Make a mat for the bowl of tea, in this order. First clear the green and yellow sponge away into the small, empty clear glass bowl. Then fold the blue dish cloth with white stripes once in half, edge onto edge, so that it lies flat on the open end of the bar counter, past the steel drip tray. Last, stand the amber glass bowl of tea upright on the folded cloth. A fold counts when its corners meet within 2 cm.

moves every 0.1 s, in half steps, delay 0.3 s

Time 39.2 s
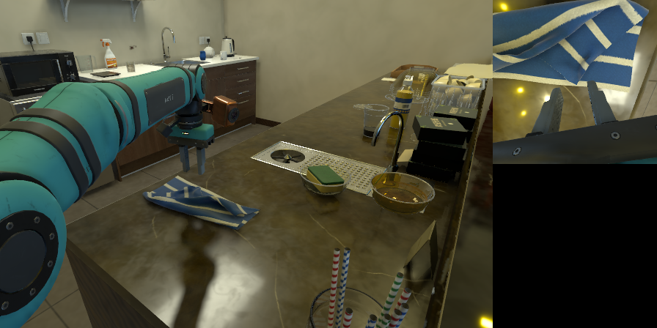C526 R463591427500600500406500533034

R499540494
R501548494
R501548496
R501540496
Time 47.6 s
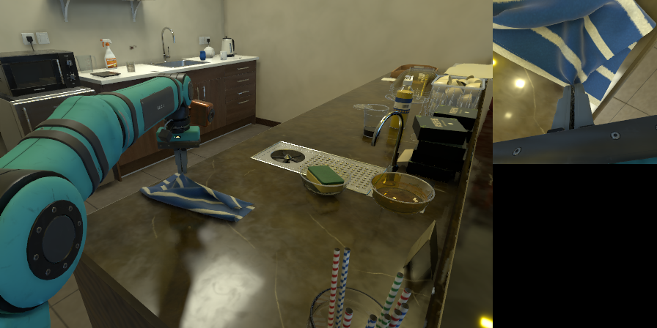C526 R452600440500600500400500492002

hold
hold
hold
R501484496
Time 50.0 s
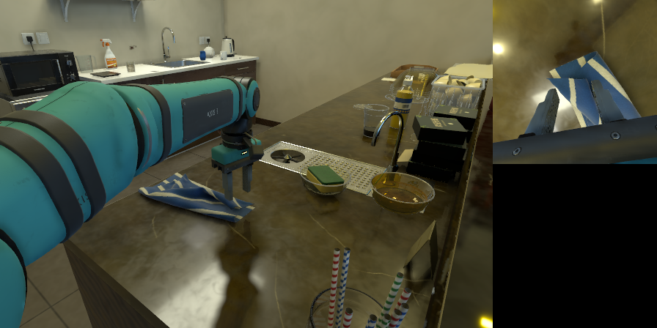C526 R493595403500600501426500433045

R500516498500498500500
R500532500502496498500
R498540500
R498540498502496498500
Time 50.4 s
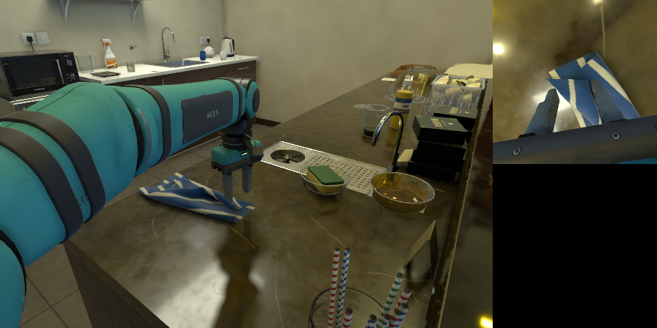C526 R493596403500600500426500433045

R500532498
R500522498
R502516498
R502510498502500500497
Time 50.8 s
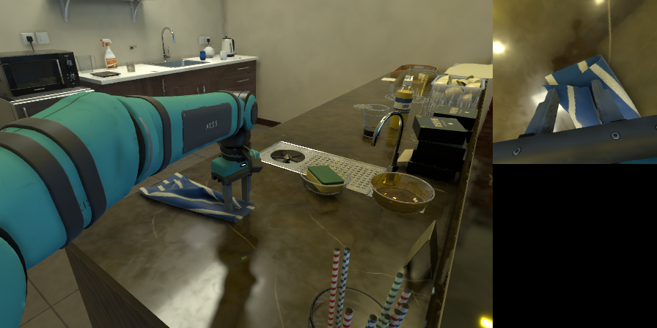C526 R493603403501600501428502431045

R502502498502500500509
hold
hold
hold
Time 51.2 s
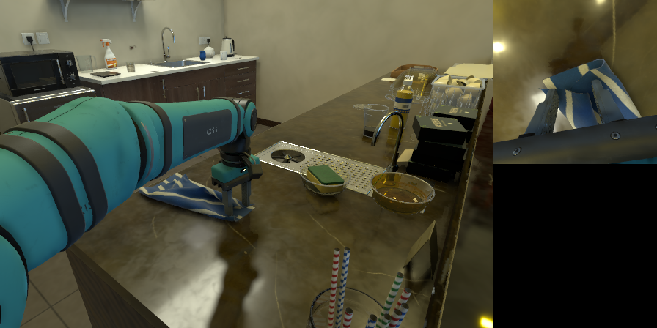C526 R493605403502600502428502431042

hold
R499502494500494500507
R498502490500490500514
R495502487500486500500
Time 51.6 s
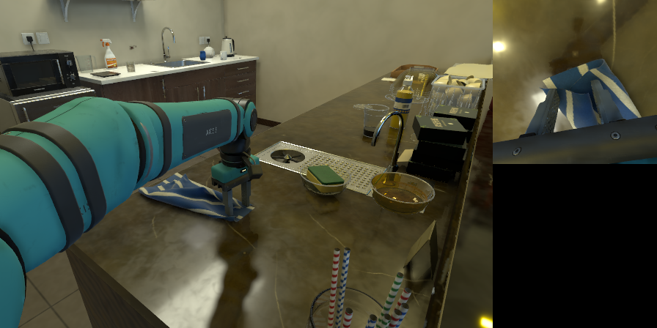C526 R493605403502600502428502431044

R495502487500488500507
R495502487500488500500
R497502486500490500508
R497502486500490500500
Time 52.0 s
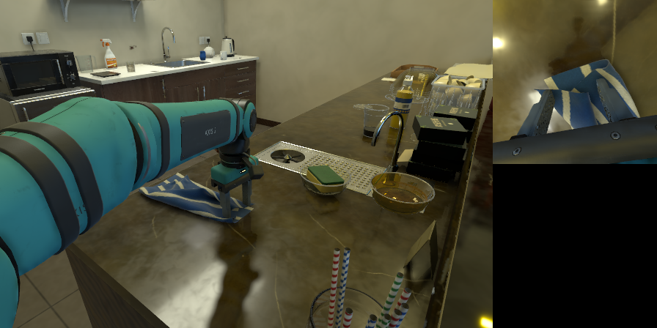C526 R492605402502600502432502427065

R497502486500492500508
R497502486500492500500
R497502486500492500507
R495500487500492500500
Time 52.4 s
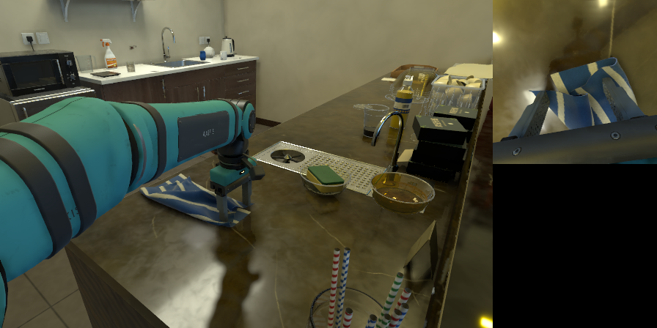C526 R492605400501600501437502423080

R495500487
R498500490502496500500
hold
hold
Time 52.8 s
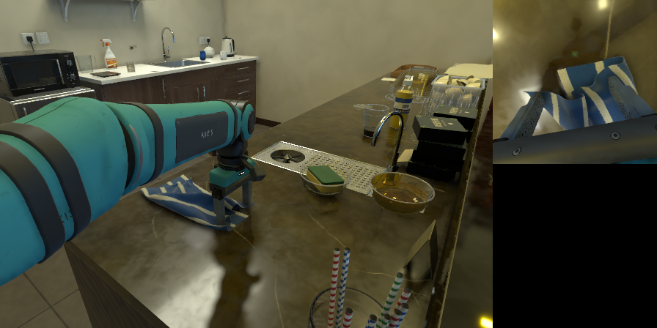C526 R491605399501600501440501420087

R499502496
hold
R499500496
R500490498
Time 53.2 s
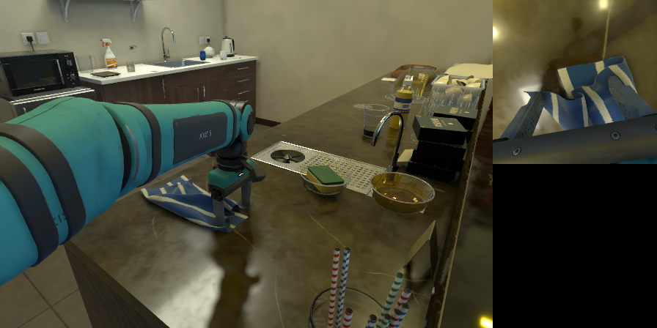C526 R491605398501600501441502419087

R502476498500500500496
R501452496500506500500
R501438494500512500488
R500444490500524500500
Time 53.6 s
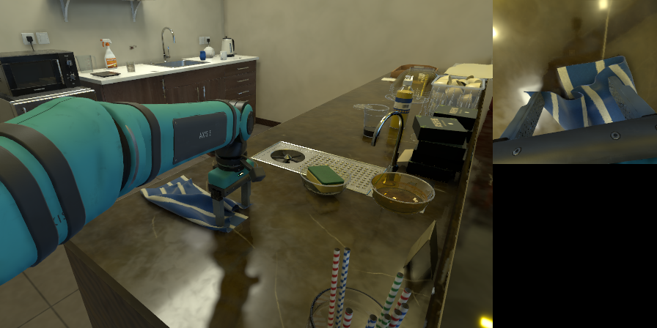C526 R491605398501600501441501419088

R499464488498534502487
R501482485498540502500
R501490485498542502487
R501496485498542502500
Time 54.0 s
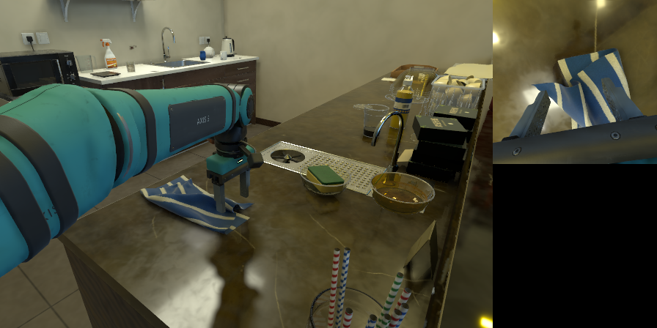C526 R491596397501600501434501425061

R501498485498542502488
R501504485498542502500
R501512487498538502500
R500528490498530502500
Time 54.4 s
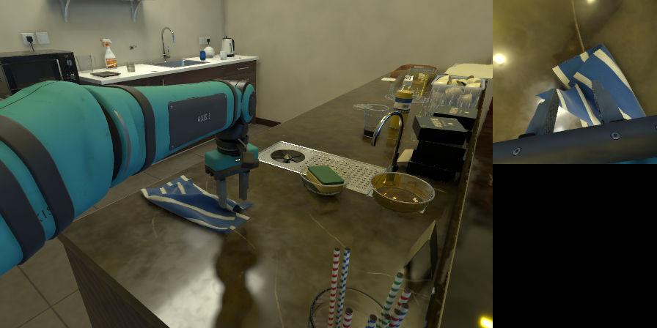C526 R491595395499600500417499444035

R501542494498518502500
R501544496500508500500
R501536496500502500497
R499526496
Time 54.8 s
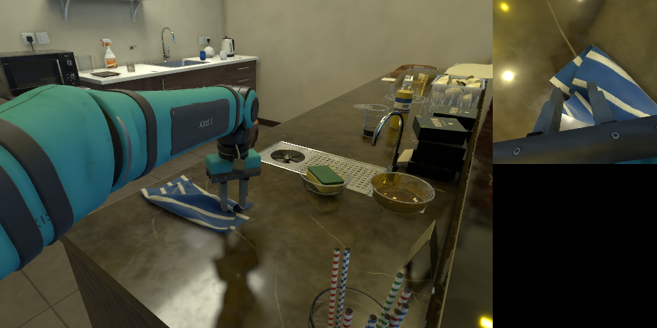C526 R491598393497600499407497463033

R500520498
hold
hold
hold
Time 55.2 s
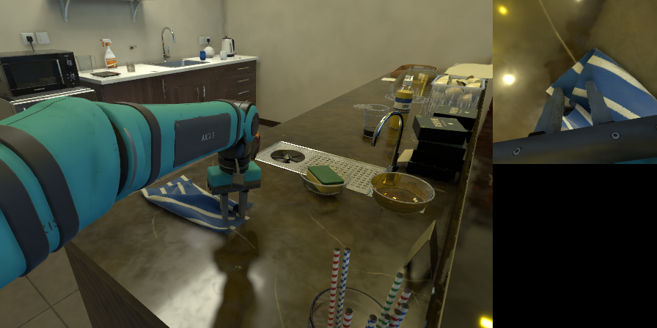C526 R491605393497600499406497465030

hold
hold
R499504494502490500506
R496504493502482498512
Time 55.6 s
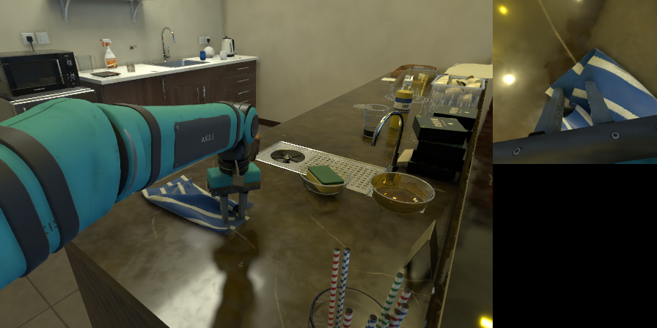C526 R491605393497600499406497465030

R496504491502476498500
R496504491500476500505
R495504489500478500500
R495504489500480500506
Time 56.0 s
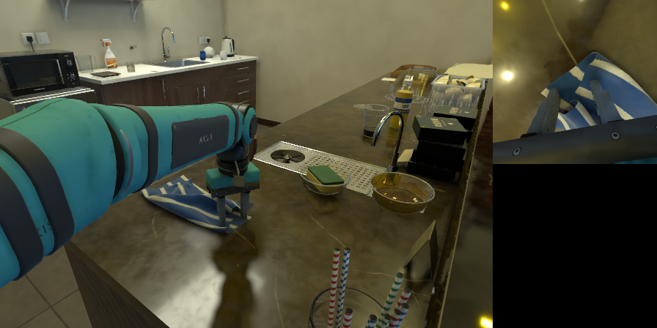C526 R491606393499600500409499459042

R493504489500482500500
R493504489500484500507
R493504489500486500500
R495504489500488500500
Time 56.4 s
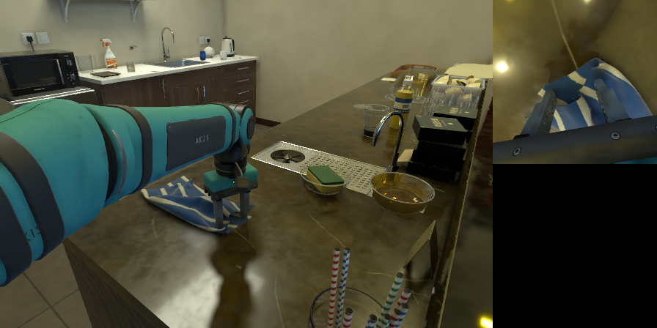C526 R490606391499600500415499448053

hold
hold
hold
R496504493498494502508
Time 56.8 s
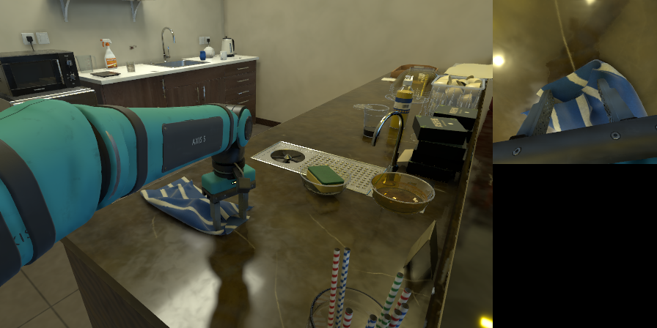C526 R489606390500600500419500441059

R495504489498490502517
R493504487498488500500
R493504487500490500508
R491504486500490500500
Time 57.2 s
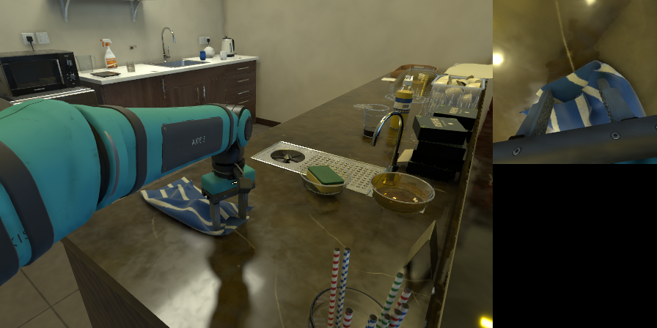C526 R489606390499600500421499439072

R493504485500490502509
R493504485498492502500
R493504487498494500500
R496504491498496500500
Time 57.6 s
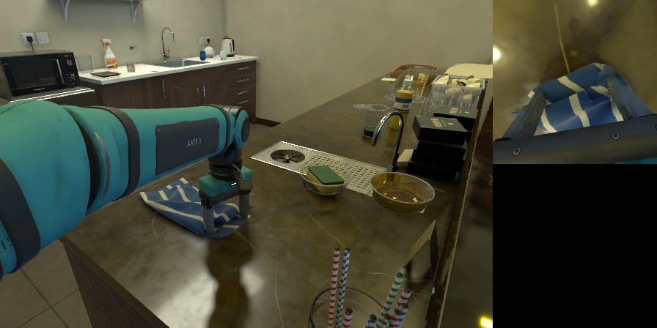C526 R487606388500600500425500434092

hold
R499504496
hold
hold
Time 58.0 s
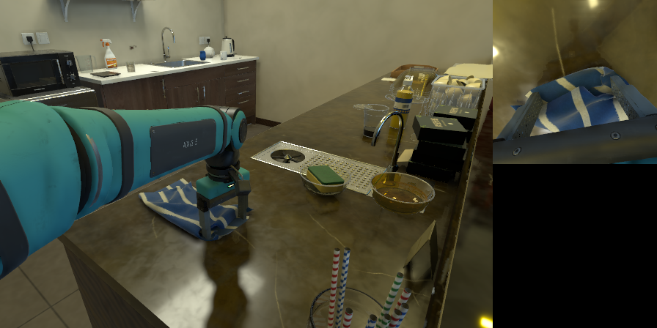C526 R486606386500600500427500432093

R499494496
R499482496500500502494
R502456498
R504436501500502500490
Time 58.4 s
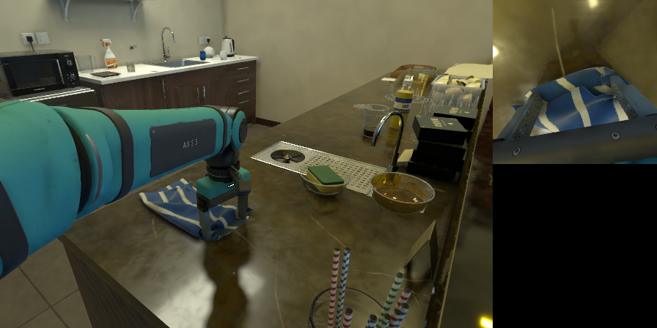C526 R486606386500600500427499432093

R510436510500506498490
R514454515502510498477
R514476515502510500500
R509488510502508500500
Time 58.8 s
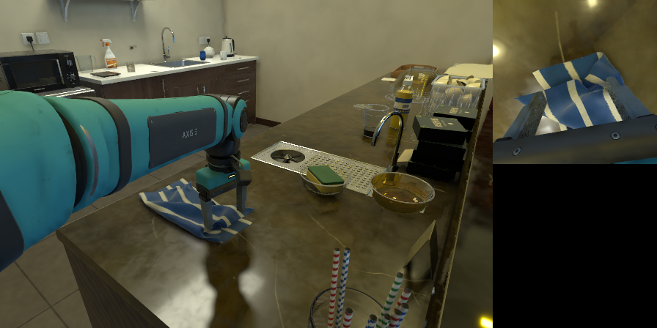C526 R487598386499600500427499432077

hold
R502496500
hold
hold
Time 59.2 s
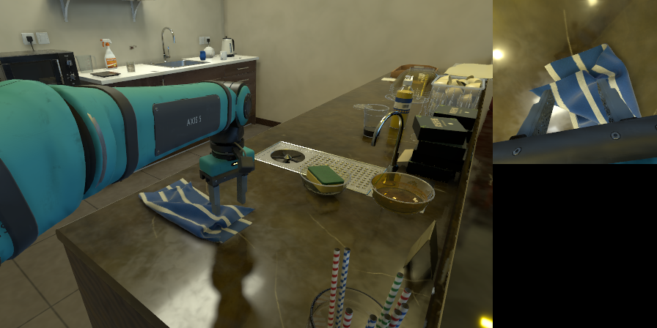C526 R489594389500600500423500436059

hold
R499498496500504500497
R498500492500510500492
R496502484500520500500
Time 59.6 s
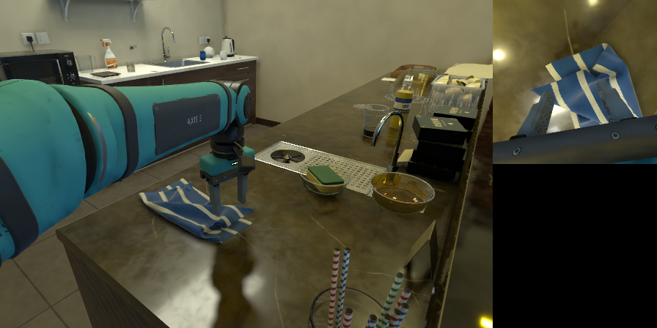C526 R489594389500600500423500437059

R497504478498528502492
R496508474498536502500
R496514472498540502497
R497526476498534502500
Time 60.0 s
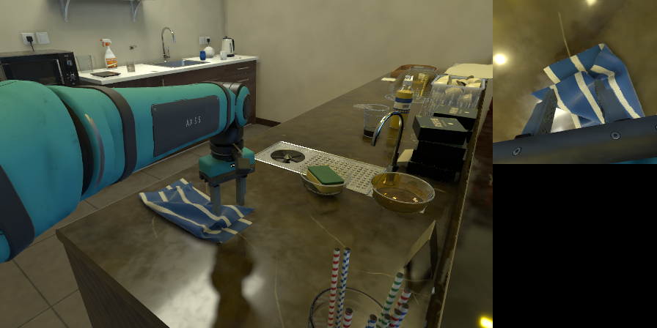C526 R489595388500600500418500442043

R497538480500526502500
R500542490
R499538494500506500500
R499528496
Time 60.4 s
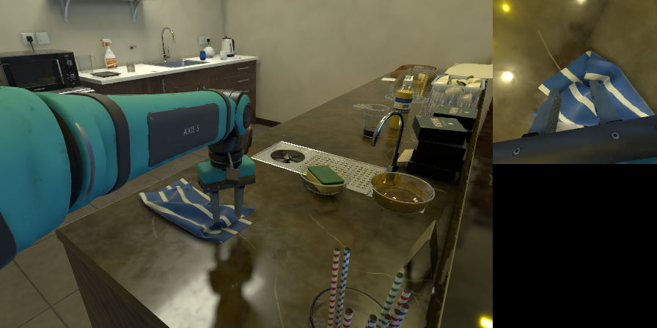C526 R488598384498600499408498462040

R499522496500498500507
R499512494500486500500
R497504488500474500511
R495504487500468500500
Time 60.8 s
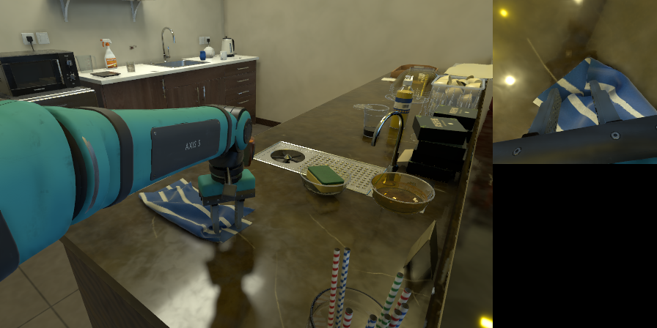C526 R488605383498600499406498465040

R494504485500468500508
R493504485500470500500
R494504485500474500509
R494504485500476502500
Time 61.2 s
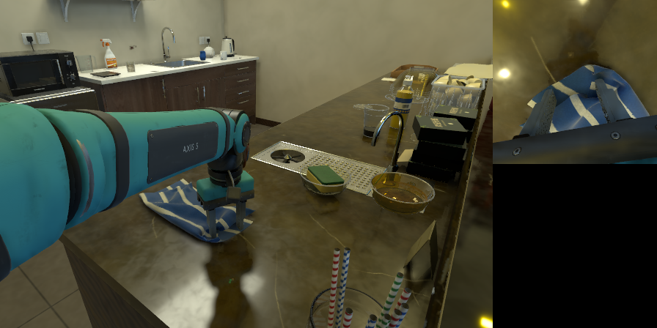C526 R487606382499600499412499453062

R494504485500478502509
R494504485500480502500
R493504485500484500509
R493504485498486500500
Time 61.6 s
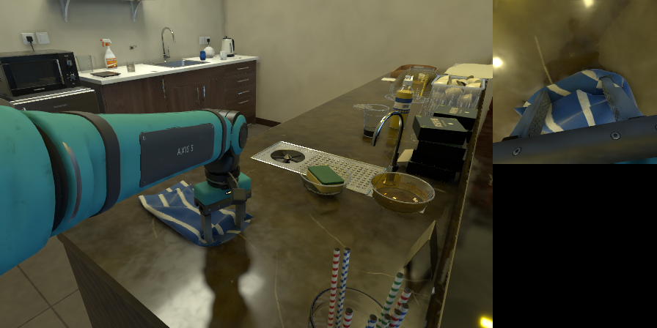C526 R486606380499600500420499440079

R493504485498486500509
R494504485500486500500
R494504485500488502500
hold
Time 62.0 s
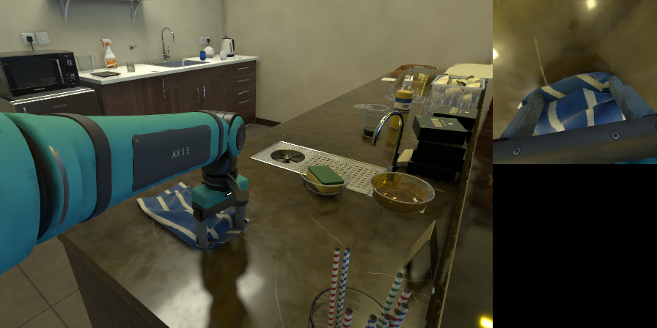C526 R485606378499600499427499432096

hold
hold
hold
hold
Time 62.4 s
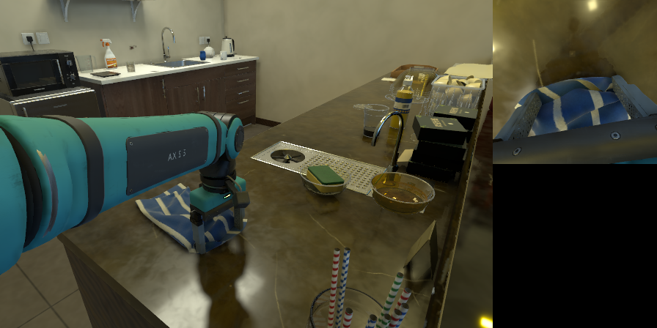C526 R485606376499600500431500428097

hold
hold
hold
hold
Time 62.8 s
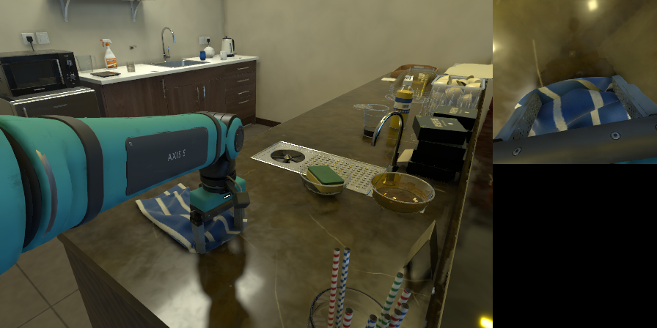C526 R485606376499600500431500428097

R499494496
R499482496498500500497
R499454496
R502432502500498500490
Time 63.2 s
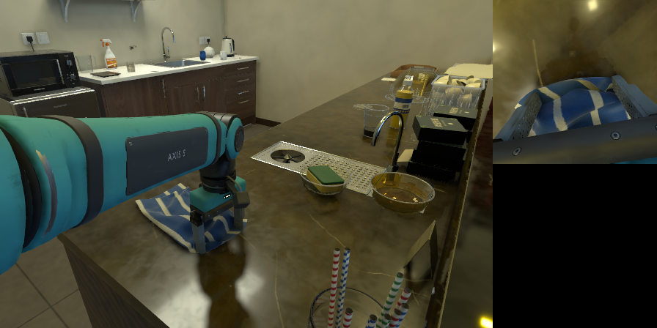C526 R485606376499600500431500428097

R514430517502496500490
R529448536502496500463
R537470547502494500500
R535482545500496498477
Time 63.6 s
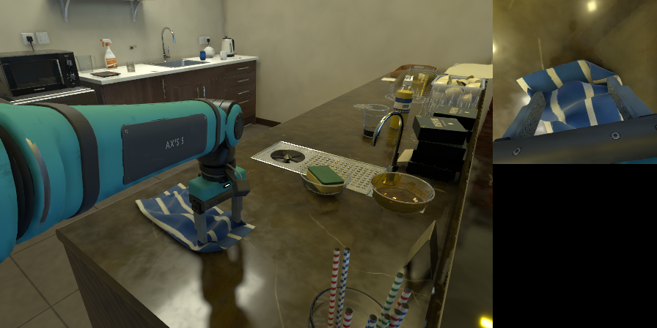C526 R485598376499600499431499427084

R526488533500496498500
R517490521
R510494510502498500500
hold
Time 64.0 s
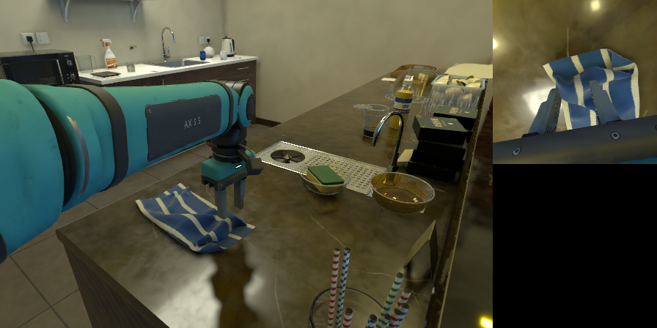C526 R491593384500600500433500425040

hold
hold
R495498503500504500500
R486498511500510500500
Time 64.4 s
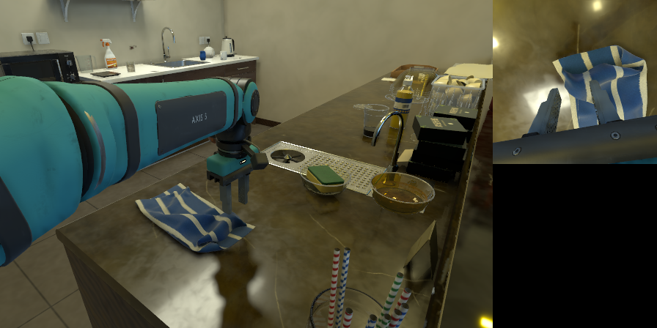C526 R492592386500600500434500425040

R473498525500520500500
R463500537500528500500
R454500550500536500500
R447500557500542500500
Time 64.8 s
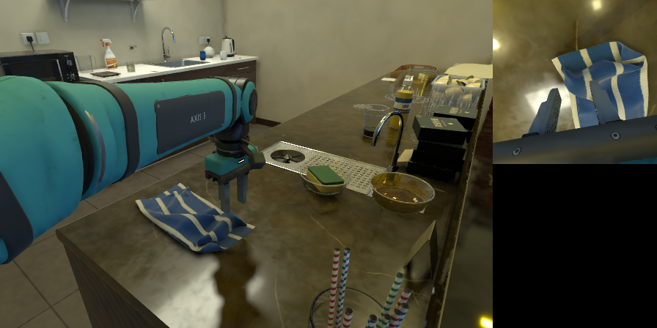C526 R491592387500600500432500427040

R444500558500544500500
R442500559502546500500
R442500561502544502500
R444498560502544502500
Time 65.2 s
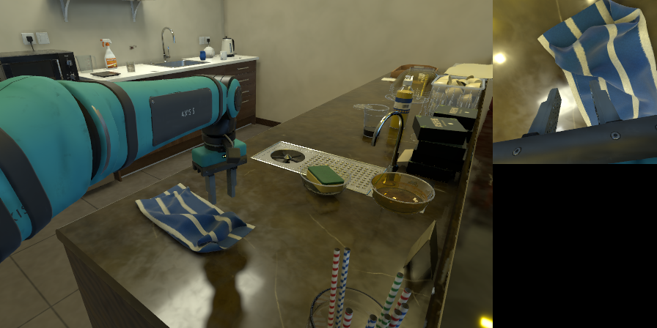C526 R483593396500600500417500444040

R444500560500544502500
R444498560500546500500
R442500561500546500500
R444498558500544500500
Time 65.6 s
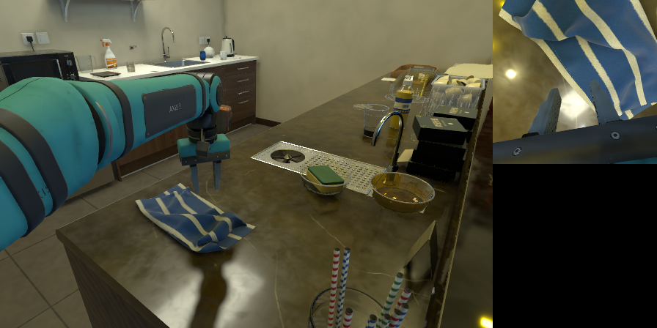C526 R473593407500600500405500468040

R447500555502540500500
R452498550502536500500
R463500537502528500500
R475498524500520502500
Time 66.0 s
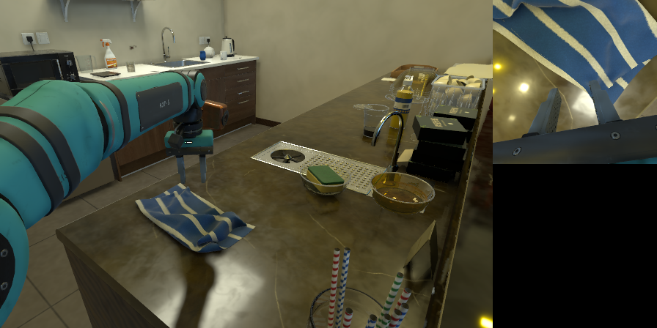C526 R463593418500600500400500495040

R488498511
hold
hold
hold
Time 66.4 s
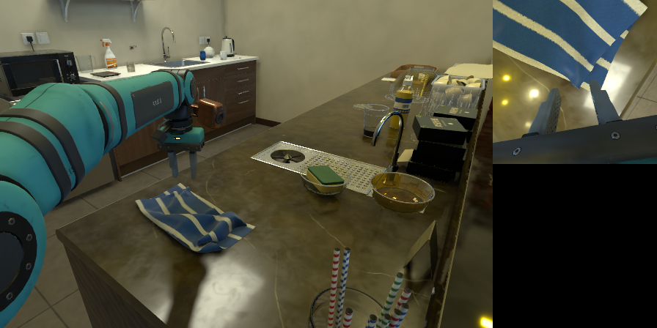C526 R457594425500600500401500512040

R500508498
R500522498
R500538498
R500548498
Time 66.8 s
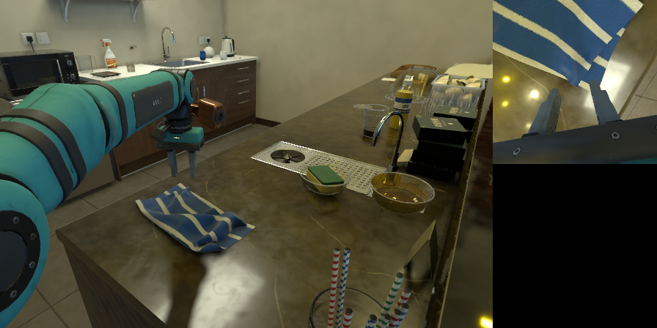C526 R457594425500600500401500513040

R500546498
R500538498
R502522498
hold
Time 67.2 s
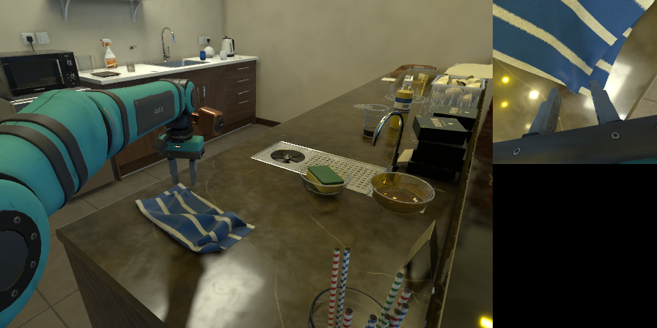C526 R456601426500600500401500513040

hold
R499496496500500498490
R499496496500500498490
R500496498500500500490
